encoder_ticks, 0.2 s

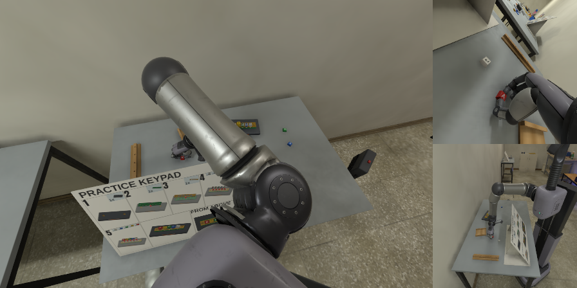R joints 109 5 -19 108 -65 50 13, 422 -202 -1, 0 0 -100, 71 70 0, 6, tips 15 25 90, 15 51 92, 6 36 57, -8 34 52. Torso joints 840. Base. Head -50 60. Camera 95 -53 677, 33 -39 -86, -76 -65 0
3285,2107,1837,3278,1310,2618,2194,6,15,25,90,15,51,92,6,36,57,-8,34,52,840,0,0,2048,1484,2725

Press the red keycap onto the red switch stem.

3284,2107,1837,3277,1309,2618,2194,0,15,30,88,16,47,90,6,36,55,-8,34,51,840,0,0,2048,1484,2724
